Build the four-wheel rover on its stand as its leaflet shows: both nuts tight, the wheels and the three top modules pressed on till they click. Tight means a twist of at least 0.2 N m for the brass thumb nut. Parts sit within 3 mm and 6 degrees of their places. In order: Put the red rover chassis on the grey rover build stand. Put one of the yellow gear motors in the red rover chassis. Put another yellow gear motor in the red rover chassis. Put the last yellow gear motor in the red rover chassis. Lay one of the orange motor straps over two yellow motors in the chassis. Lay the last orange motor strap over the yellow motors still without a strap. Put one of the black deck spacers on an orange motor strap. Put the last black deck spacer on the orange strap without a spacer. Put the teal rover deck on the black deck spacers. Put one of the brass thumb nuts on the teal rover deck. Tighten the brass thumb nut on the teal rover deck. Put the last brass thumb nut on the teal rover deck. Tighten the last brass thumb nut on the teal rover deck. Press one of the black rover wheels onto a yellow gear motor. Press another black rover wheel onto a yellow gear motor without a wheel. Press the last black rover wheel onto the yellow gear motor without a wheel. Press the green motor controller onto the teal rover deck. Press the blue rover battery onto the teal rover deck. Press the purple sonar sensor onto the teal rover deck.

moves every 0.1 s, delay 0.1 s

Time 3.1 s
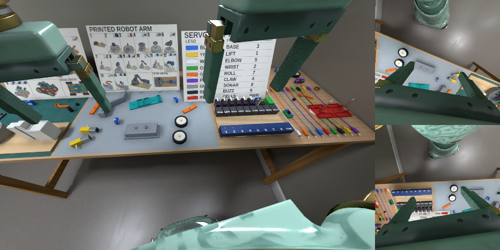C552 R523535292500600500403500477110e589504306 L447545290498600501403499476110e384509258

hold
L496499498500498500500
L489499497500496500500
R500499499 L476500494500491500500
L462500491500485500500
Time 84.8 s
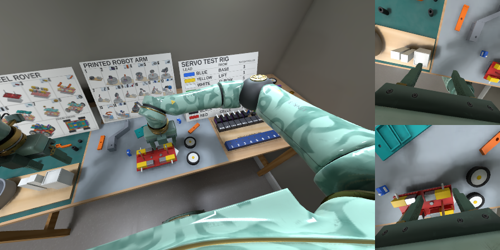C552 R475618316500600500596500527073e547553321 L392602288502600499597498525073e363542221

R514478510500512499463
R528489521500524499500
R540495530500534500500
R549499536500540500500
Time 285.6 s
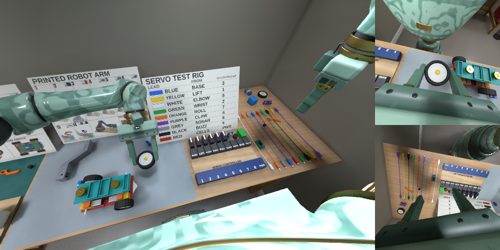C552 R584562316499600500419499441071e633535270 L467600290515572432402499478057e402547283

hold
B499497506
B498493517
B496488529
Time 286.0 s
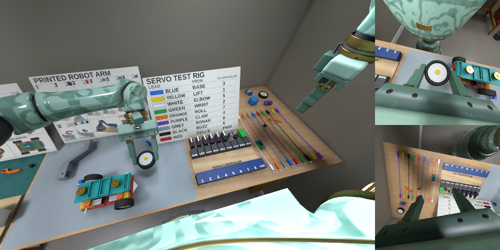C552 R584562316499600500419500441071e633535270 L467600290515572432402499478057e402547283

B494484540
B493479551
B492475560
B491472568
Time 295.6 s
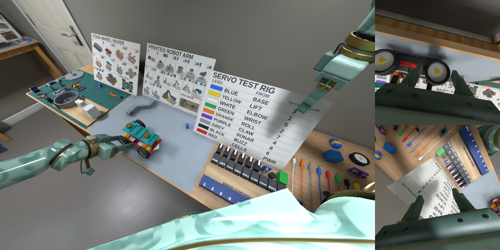C552 R584562316499600500419500441071e633535270 L428625323534569563413498549071e368557237

hold
L496486492
L493470486
L492455486499500500500
L492450489497498501500
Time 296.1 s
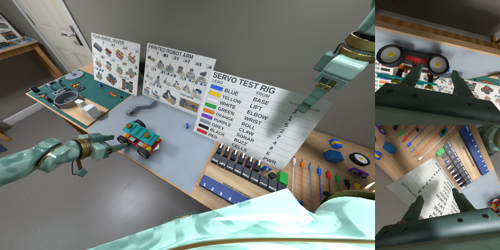C552 R584562316499600500419500441071e633536270 L425615319534570563413499548071e365551231

L486459486492493504500
L478473480487487506500
L470487472481482507500
L464496465476478508500
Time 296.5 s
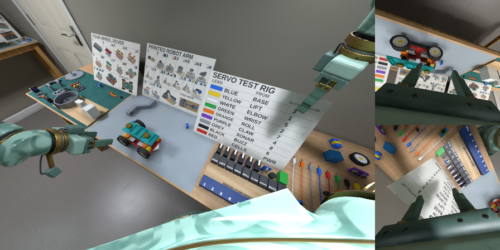C552 R584562316499600500419499441071e633535270 L416602311518582554406499533071e363543225

L461500461472476507500
L462501460472476504500
L464501461473477502500
L467501463474479500500
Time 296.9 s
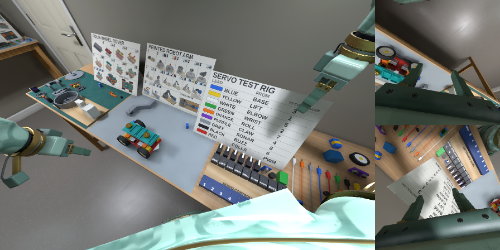C552 R584562316499600500419499441071e633535270 L401602295499598522400499500071e363540222

L476500472480484499500
L485499482487489499500
L493499491
hold
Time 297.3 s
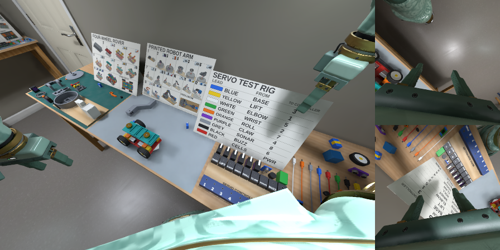C552 R584562316499600500419499441071e633535270 L394602287499600502402499483071e363539220

hold
hold
B502502500
B508508500
L499500500 B515515499
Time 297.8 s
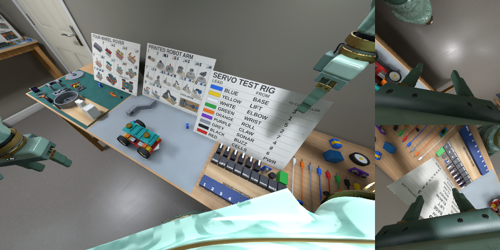C552 R584562316499600500419499441071e631536271 L393602287499600502402499483071e361539221

B520520499
B521522499
B518519498
B512513499
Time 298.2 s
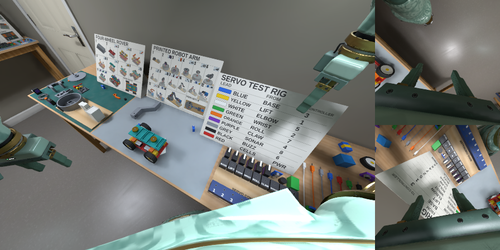C552 R584562316499600500419500441071e632535270 L394602286499600501401499483071e363539221

hold
hold
hold
hold
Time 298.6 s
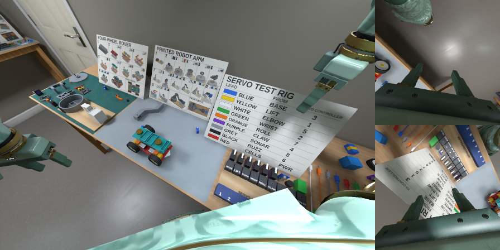C552 R584562316499600500419500441071e632535270 L393602287499600502401499483071e363539221

hold
R504504495500502500500 L507500501
R510510488500505500500 L518499502
R518520478500510500500 L532498504
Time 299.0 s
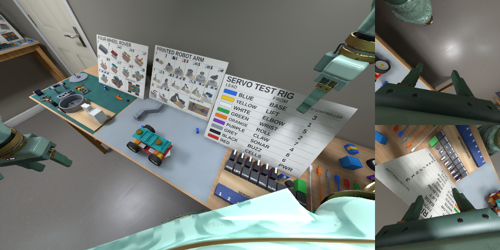C552 R585564314499600500418500443071e634539268 L396602287499600501402499483071e363539223

R524527471500514500500e507537462 L544498506
R528533465500516500500e506533445 L553498506
R531534462500517499500e502525435 L556499506
R532534461499518499500e496522432 L555499507
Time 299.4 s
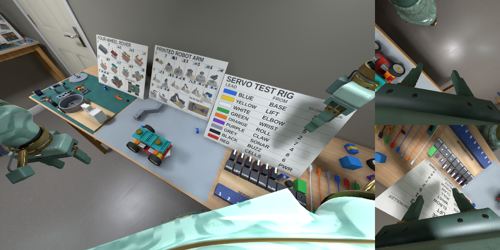C552 R595576302499600501408499461071e635554246 L415602289498600501402498483071e366539238

R531534462499518500500e490516430 L550500507
R530534463500517500500e483515431 L537500505
R530534463500517499500e476518437 L523500503
R529532462499516499500 L510500501
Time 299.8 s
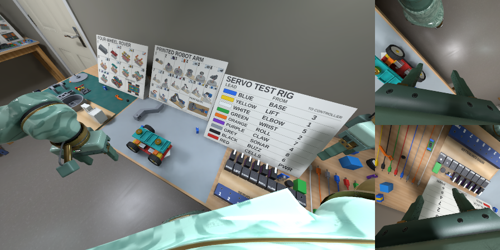C552 R608590286499600501401499486071e628561217 L433602292498600501402498483071e372540253

R528530464499515499500 L503500501
R522523473500512499500
R514514483500508500500
R506507492
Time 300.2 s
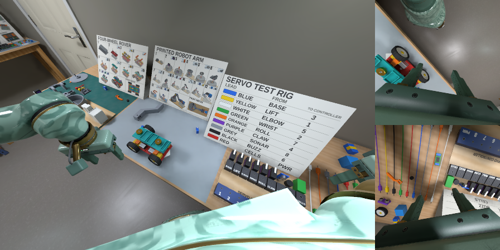C552 R619602273500600501400500506071e618567202 L435602293499600501402499483071e373541254

R502502498
hold
hold
hold
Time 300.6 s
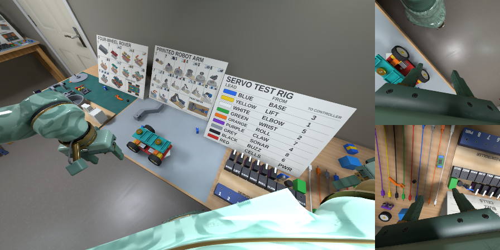C552 R620603272499600501400499507071e618567201 L435602293499600502401499483071e373541254

B500500497
B500500492
B500499486
B500498480
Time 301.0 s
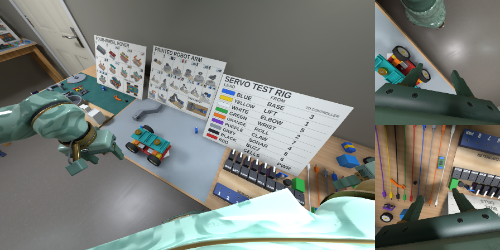C552 R620603272500600501400499507071e618567202 L435602293499600502401499483071e373541254

B500498474
B501498469
B501498463
B500497458
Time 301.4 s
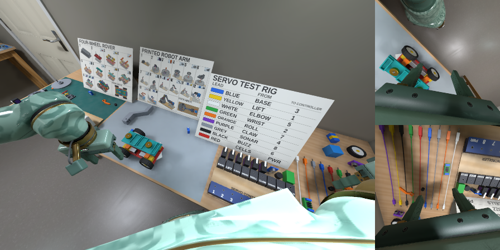C552 R620603272499600501400499507071e618567201 L435602293499600501401499483071e373541254

B500497452
B500497447
B500496443
B501496439
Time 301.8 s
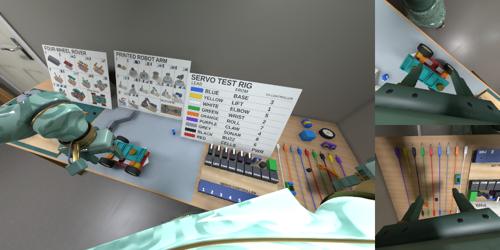C552 R620603272499600501400499507071e618567202 L435602293499600501401499483071e373541254

B501496434
B500496430
L500500499 B500495427
B501495424
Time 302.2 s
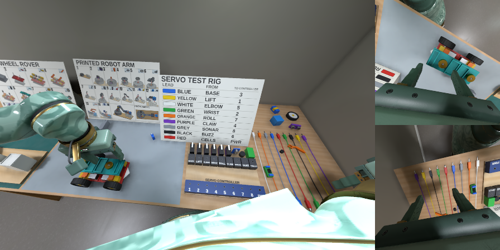C552 R620603272499600501400499507071e618567202 L435602293499600501401499483071e373541254

B501495421
B500495418
B500494416
B501494415
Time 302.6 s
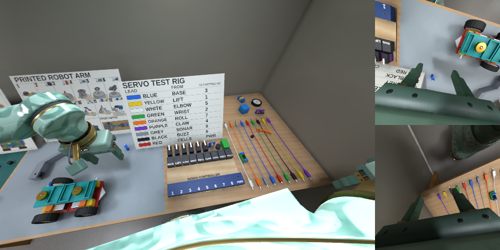C552 R620603272499600501400499507071e618567202 L435602292499600501401499483071e373541254

B501494414
B500495413
B500495412
B501494412
